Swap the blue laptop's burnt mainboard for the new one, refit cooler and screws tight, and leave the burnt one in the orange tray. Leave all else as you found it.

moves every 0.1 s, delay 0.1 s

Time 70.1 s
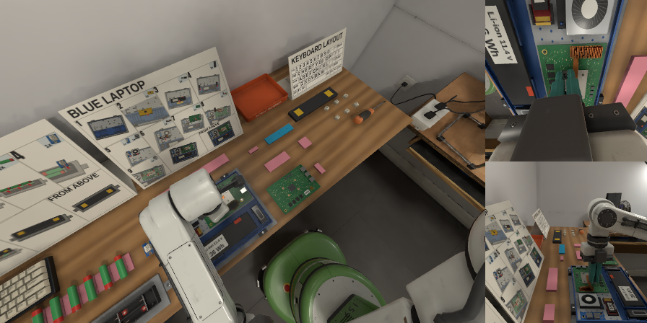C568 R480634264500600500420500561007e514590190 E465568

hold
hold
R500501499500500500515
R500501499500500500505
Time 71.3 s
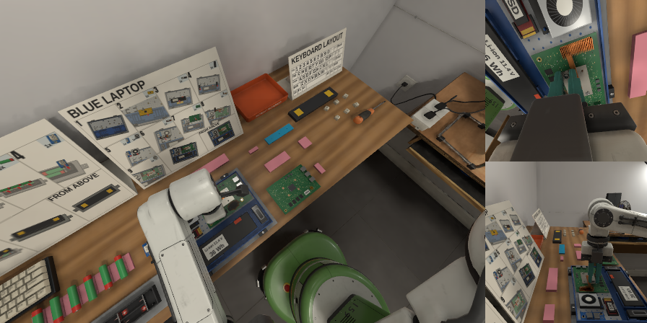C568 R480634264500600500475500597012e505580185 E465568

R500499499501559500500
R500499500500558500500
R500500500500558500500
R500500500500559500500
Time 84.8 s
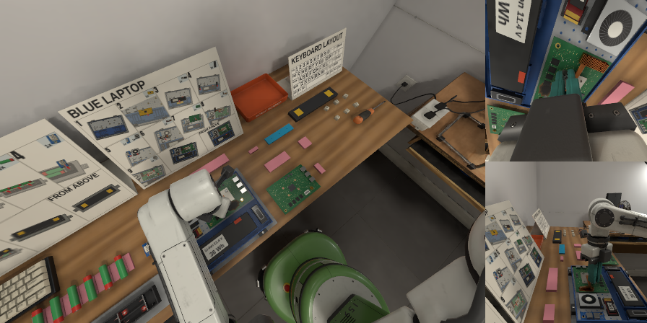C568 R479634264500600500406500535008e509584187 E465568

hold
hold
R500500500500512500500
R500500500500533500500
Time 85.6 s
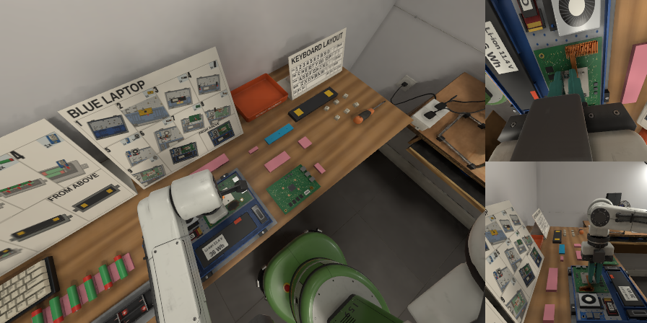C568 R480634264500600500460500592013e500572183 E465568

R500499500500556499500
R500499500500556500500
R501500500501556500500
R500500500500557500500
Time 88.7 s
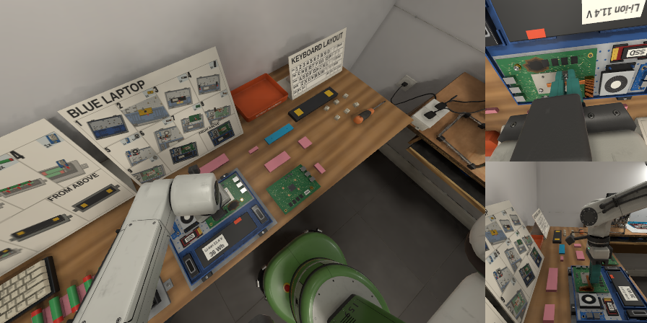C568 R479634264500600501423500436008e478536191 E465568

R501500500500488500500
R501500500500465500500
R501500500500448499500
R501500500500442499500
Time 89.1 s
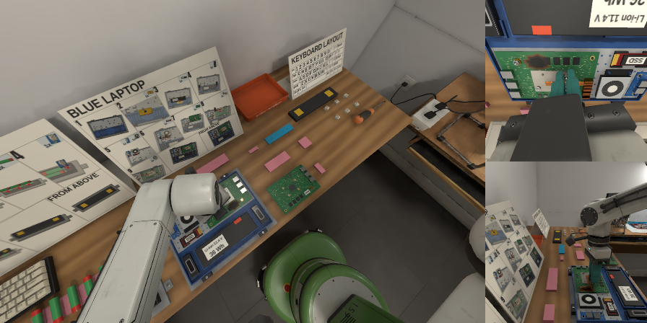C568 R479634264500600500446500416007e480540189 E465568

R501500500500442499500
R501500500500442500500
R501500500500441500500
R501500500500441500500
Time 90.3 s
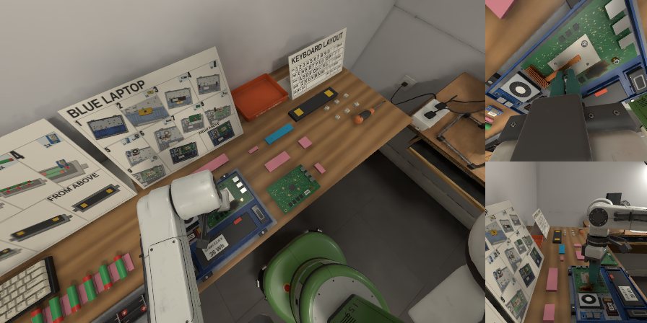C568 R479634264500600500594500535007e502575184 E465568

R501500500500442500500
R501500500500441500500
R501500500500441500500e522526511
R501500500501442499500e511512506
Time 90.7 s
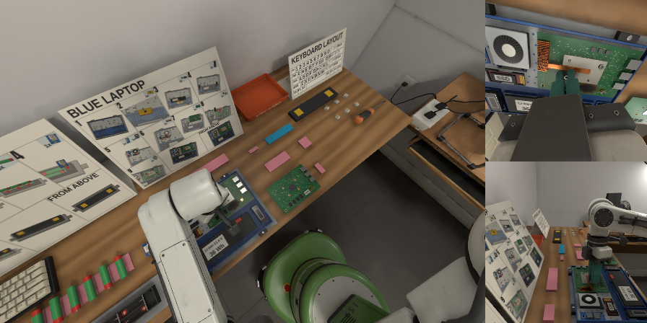C568 R479634264500600500537500593007e512587188 E465568

R501500500501442500500e506506503
R501500500500442500500e503503501
R501500500500442499500e504505503
R500499500500442499500e503503502
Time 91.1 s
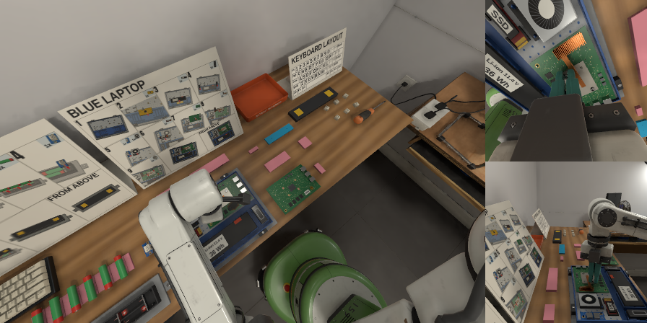C568 R480634264500600500457500590007e514589189 E465568

R500499500500453500500e500500500
R500498500500475500500e495495497
R500498500500492500500
hold
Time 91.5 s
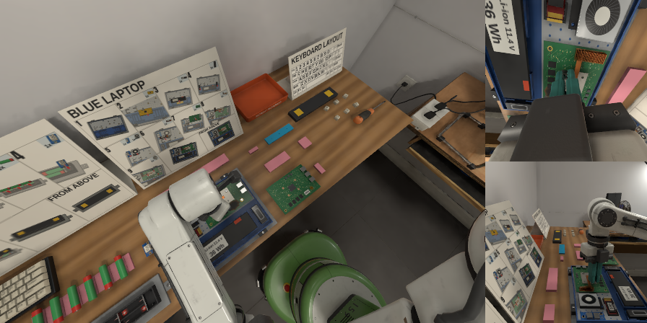C568 R479634264500600500417500556007e513589189 E465568

hold
hold
R500492500e491489495
R501485501500502500500e480478492
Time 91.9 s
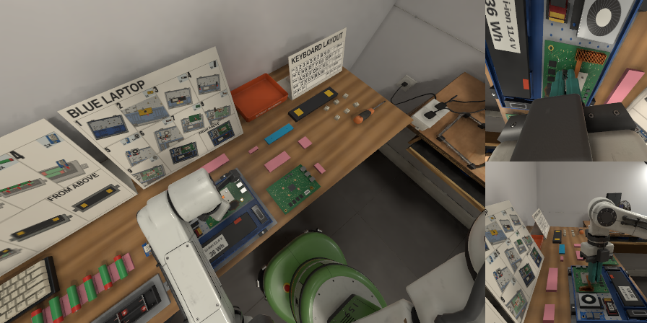C568 R480633264500600500417500556007e512587188 E465568

R507478509500512500500e465465493
R515477520500523500500e455458501
R524483533500532500500e454467517
R531493542500537500500e461485533
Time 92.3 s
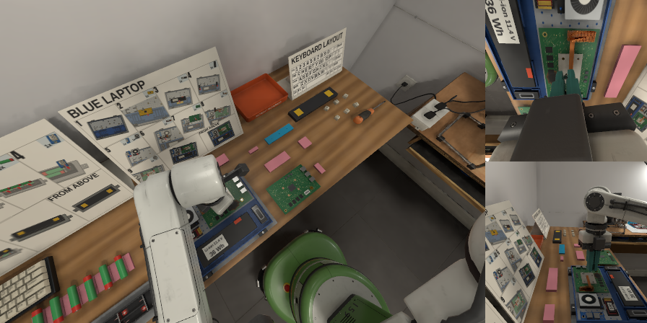C568 R485625271500600500436500577007e495573190 E465568

R535499547501539500500e466495544
R535500547500539499500
R535499547500540499500
R535499547501540500500
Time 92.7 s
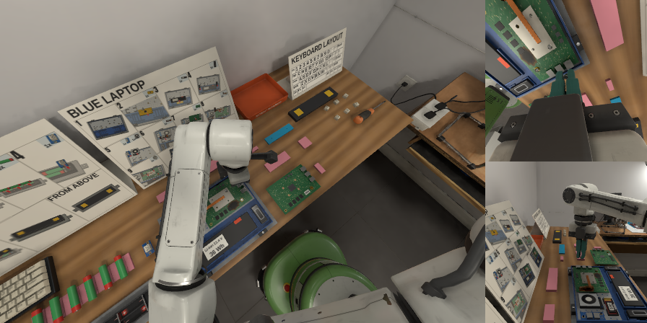C568 R499624291500600499487501599007e482571210 E465568

R535500547501539500500
R535500547501539500500e484493566
R534499547500539500500
R533499545500538500500
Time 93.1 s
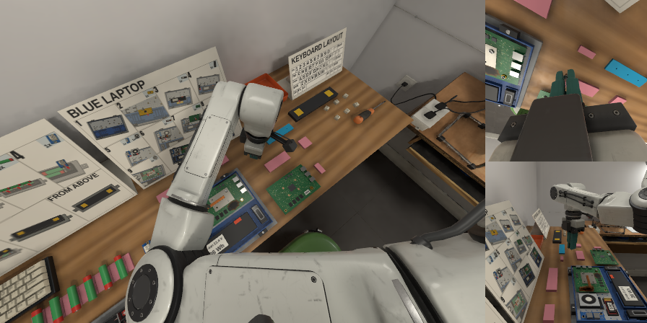C568 R514624310500600500543500591007e475569238 E465568

R531500542501535500500
R528501538501531500500
R524505532501523500500
R520510526500516500500e507499533
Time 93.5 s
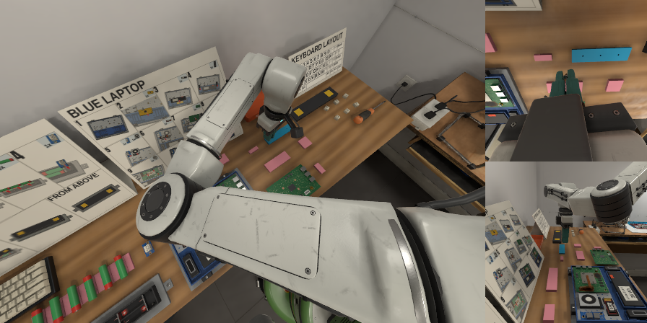C568 R525625326500600500577500564007e476567260 E465568

R513515516500508500500e506502519
R506517508
R502516503
R500512501501500500500
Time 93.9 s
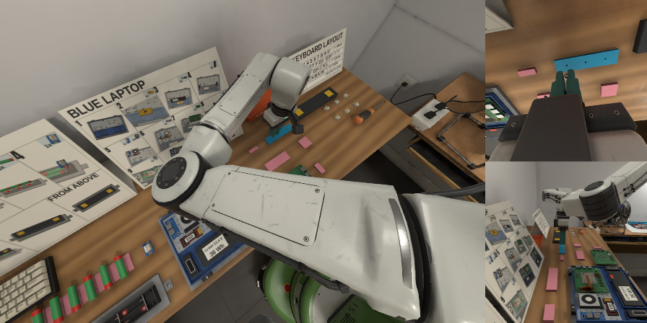C568 R529632331500600500582500558007e479569265 E465568

hold
R500502499
hold
hold
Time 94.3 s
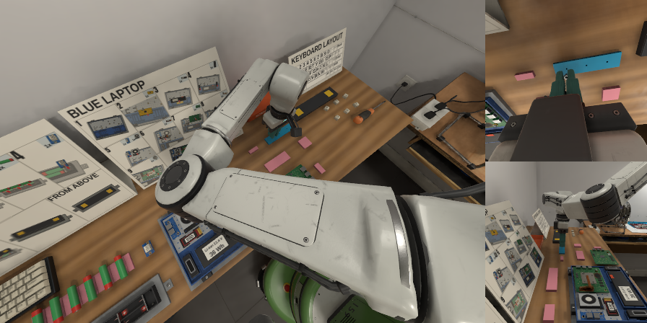C568 R529633331500600500582500558007e479570265 E465568

R500499500
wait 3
R500504501
R501508501
R501510500
R500509500
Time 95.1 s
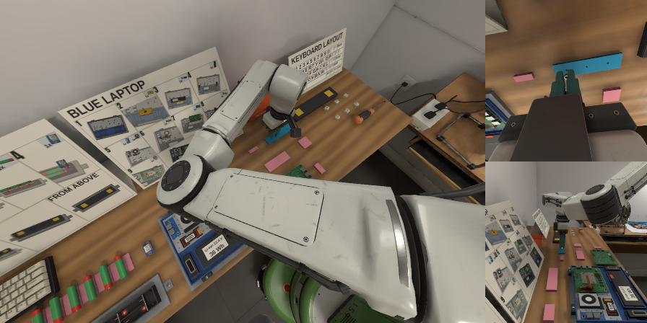C568 R529635331500600500582500558007e480571265 E465568

R500508500
R500505500
R500502500
hold
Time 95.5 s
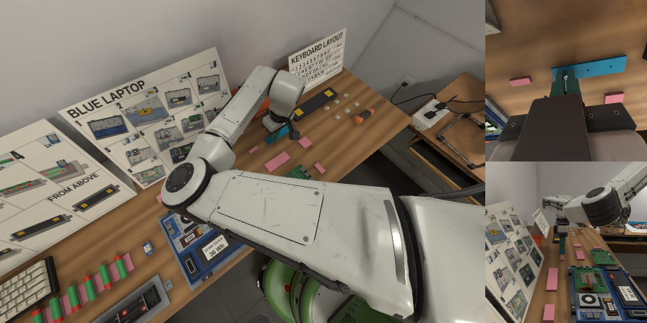C568 R529638331500600500582500558007e480572264 E465568

hold
R500502500
R500504500
hold
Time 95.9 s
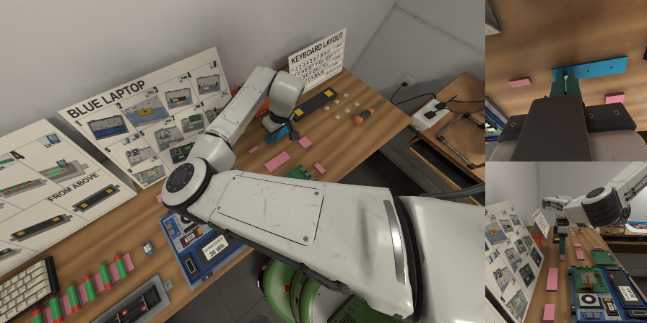C568 R529639331500600500582500558007e481572264 E465568

R500501500
hold
hold
R500500500500500500514
R500500500500500500506
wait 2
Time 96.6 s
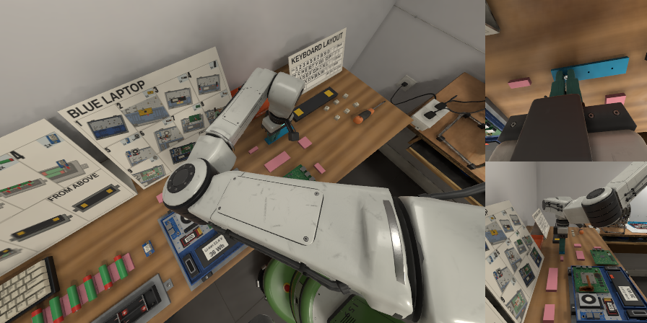C568 R529639331500600500582500558009e481573264 E465568

hold
hold
R501496500
R501489500500502500500
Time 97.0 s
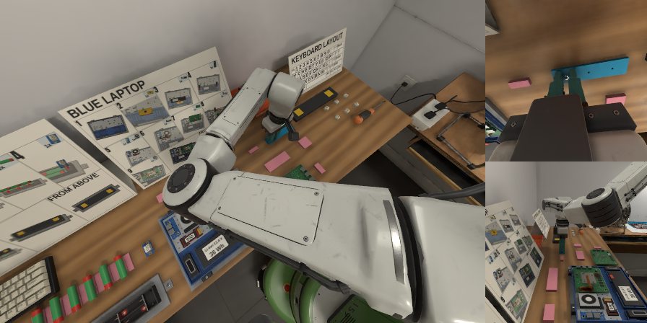C568 R529639331500600500582500558013e481572264 E465568

R500479499500510500500
R499468499500522500500e488474508
R492467490500532500500e482467499
R481476475500539500500
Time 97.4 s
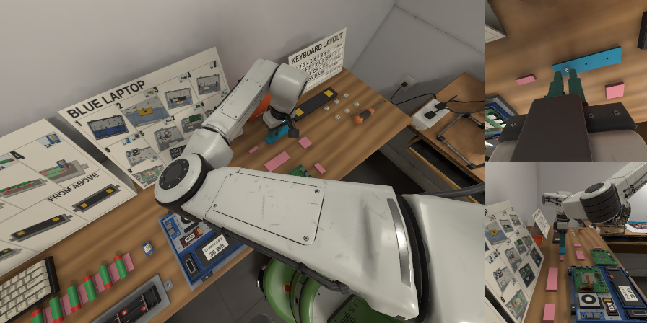C568 R529630331500600501592500539013e476564265 E465568

R471488463499543500500
R467495458499544500500
R467499457500544500500e483469451
R467500456500544500500
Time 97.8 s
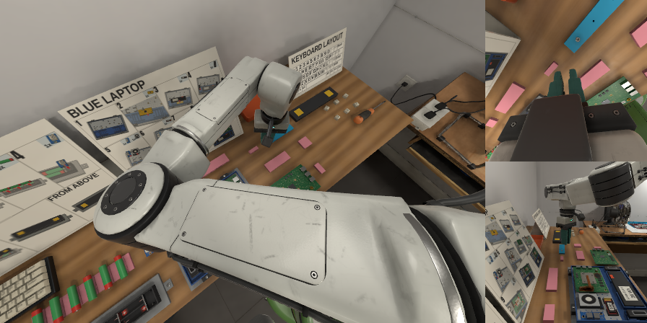C568 R517625316500600500598500480013e468551247 E465568

R467500457499545500500
R467500457499545500500
R467500458500544500500e501477448
R468500458500542500500e508491441
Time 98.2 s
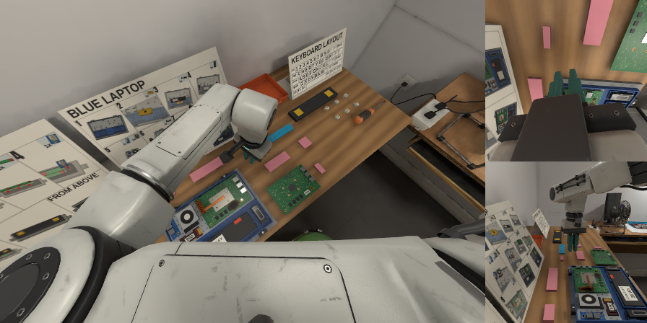C568 R503625298500600500567500426013e465539226 E465568

R470500461500539500500e514502442
R473501465500533500500e516504448
R478505471500523500500e514502462
R483512478500511500500
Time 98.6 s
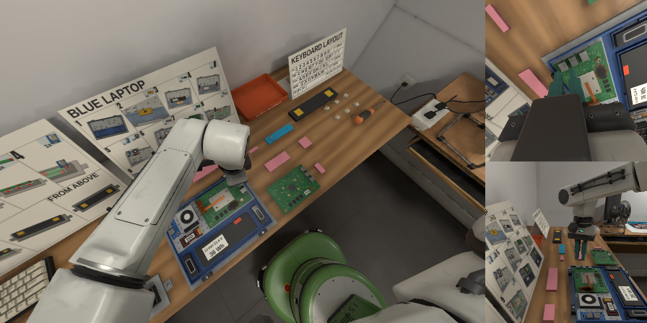C568 R491625282500600501522500402013e471540205 E465568

R489517486
R496519494
R499516499
R500512500
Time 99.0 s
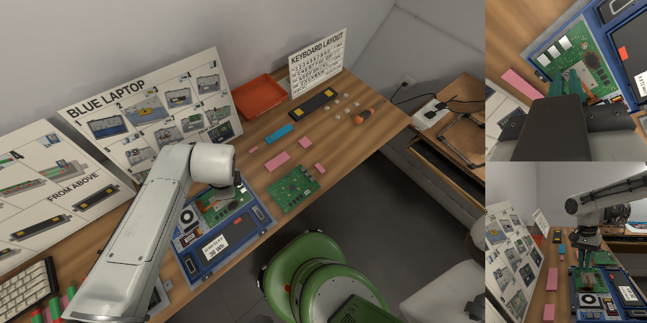C568 R488632277501600501517500401013e473543202 E465568

R500506500
hold
R500500500
hold
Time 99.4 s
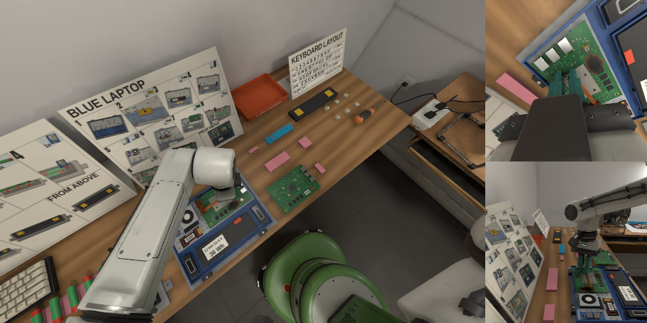C568 R488635277500600500517500401013e473544202 E465568

hold
R500500500500500500487
hold
hold
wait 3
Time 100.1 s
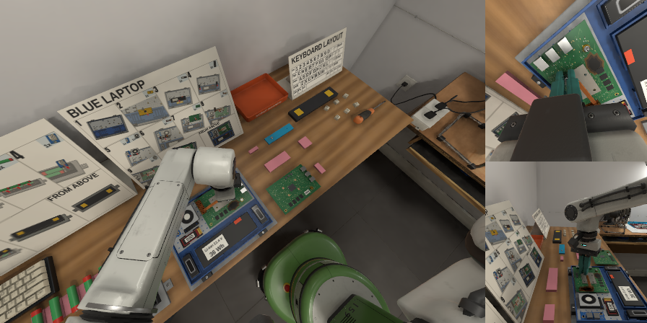C568 R488635277500600500517500401007e473544202 E465568

R500500500500489500500
R500500501499468500500
R500500502499451500500
R499500502500445500500
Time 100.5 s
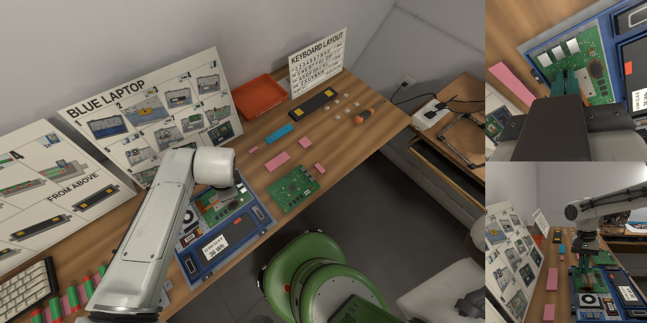C568 R487635278500600500553500415007e476549201 E465568

R499500502500445500500
R499500501500445500500
R498500501500445500500
R498500500501445500500
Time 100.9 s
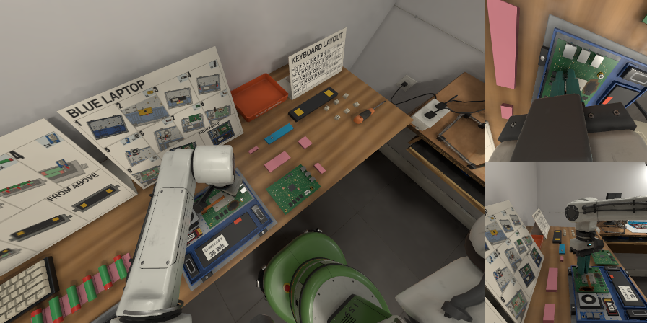C568 R487635278500600499597500477007e482560197 E465568

R498500500501445500500
R498500500500445500500
R498500499500446500500
R499500499500446500500
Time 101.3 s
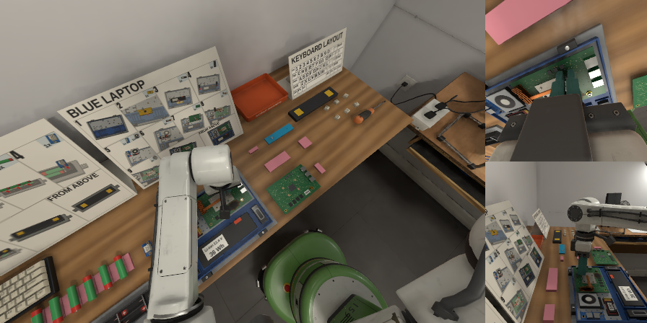C568 R486635278500600500585500553007e490572196 E465568

R499500498500446500500
R499500498500446500500e524527502
R499500498500457500500
R500500499500478500500
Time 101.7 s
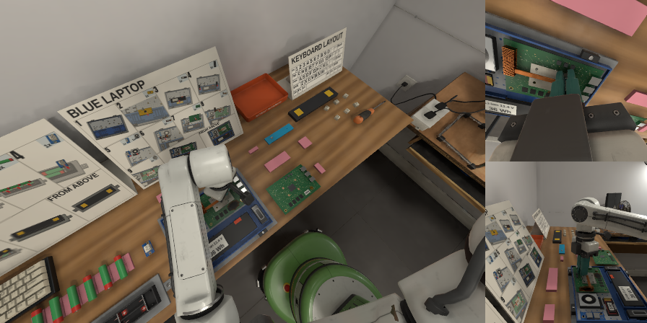C568 R485635278500600500529500596007e500584196 E465568

R500500500500494500500
hold
hold
R500500500500500500514
R500500500500500500505
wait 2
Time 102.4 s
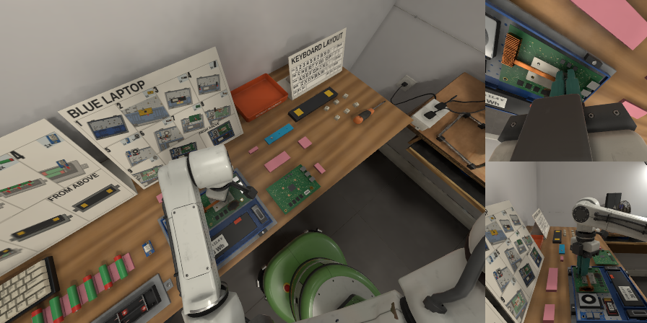C568 R485635278500600500523500597007e500584197 E465568

hold
hold
R500499500500506500500
R501499500500517500500
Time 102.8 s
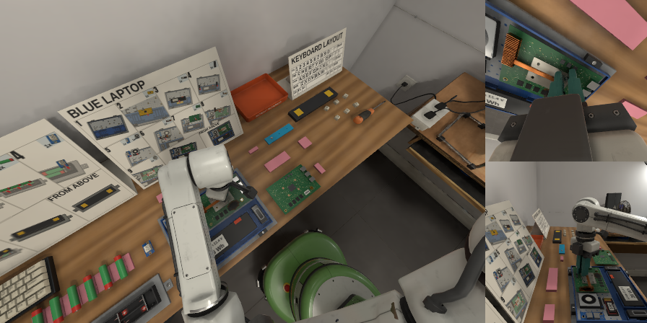C568 R485635278500600500524500597012e500584196 E465568

R501498501500527500500
R501498501500532500500
R501498501500538500500
R501499501500546500500
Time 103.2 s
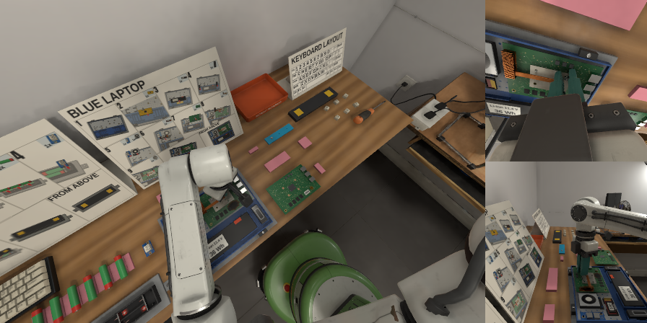C568 R486634278500600500559500581012e494577196 E465568

R501500501501552500500
R502500501500553499500
R503499501500553499500e478469504
R503499501500554500500
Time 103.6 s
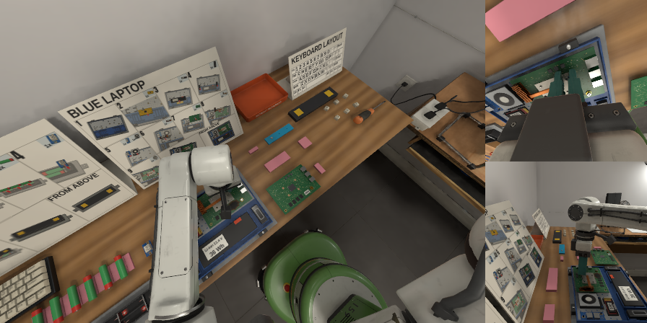C568 R486634278500600500598500521012e485565197 E465568

R502499499501554500500
R502500499500554500500
R502500499500554500500
R502500499500554500500
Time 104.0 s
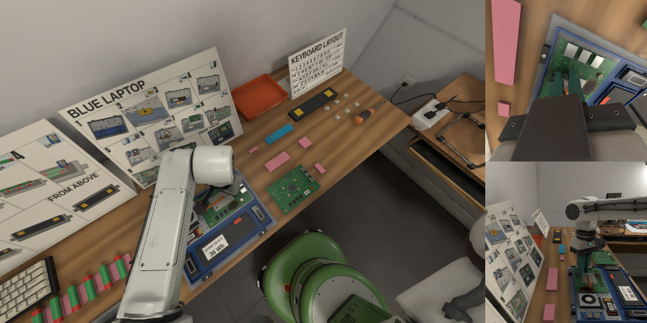C568 R487634278500600500584500446012e478554199 E465568

R501499498500554500500
R501499498500554500500
R501499498500554499500
R500500498500553499500
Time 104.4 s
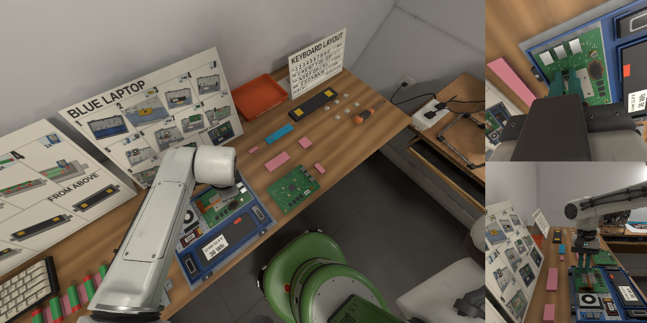C568 R488634278500600500523500403012e473543203 E465568

R499500498500549500500e497491502
R500500498501542500500
R500501498501536500500e500497499
R499501499500532500500e501502498
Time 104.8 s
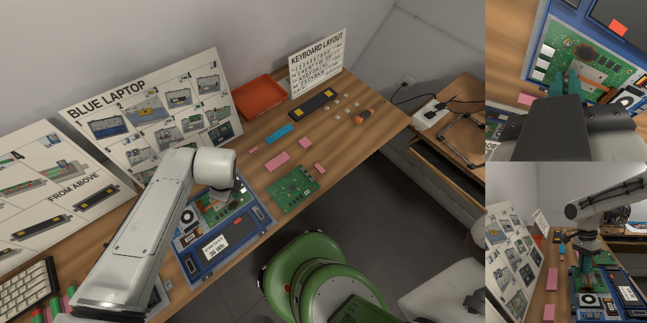C568 R487635277500600500458500409012e472539204 E465568

R500501499500524500500e503507497
R500500499500512500500
R500500500
hold
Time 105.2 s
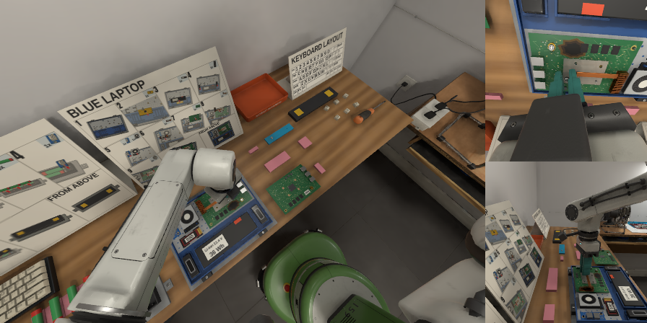C568 R487635276500600500435500424012e472540203 E465568

hold
R500500500500500500488
hold
hold
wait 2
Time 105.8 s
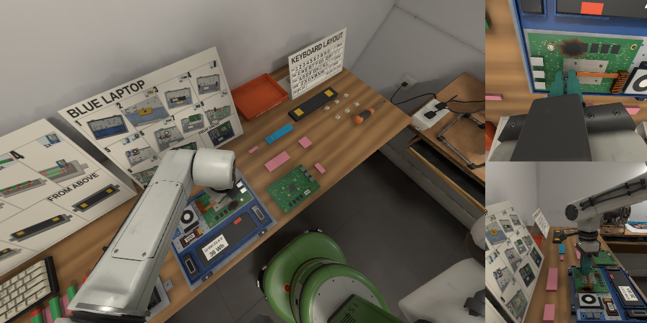C568 R487635276500600500435500424008e472540203 E465568

hold
R500500500500496500500
R501500501500480500500
R501500501500462500500
